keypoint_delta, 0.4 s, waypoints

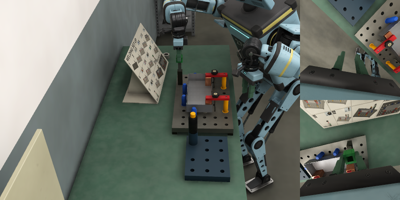R 80 961 1680, 1 100 0, 12 0 99, 31. L 344 928 1288, 0 100 0, -39 0 92, 31. Base. Camera 1165, -4 59 81, 100 7 0

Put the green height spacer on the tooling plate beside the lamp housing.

R500510500501499509499499491 B500500500
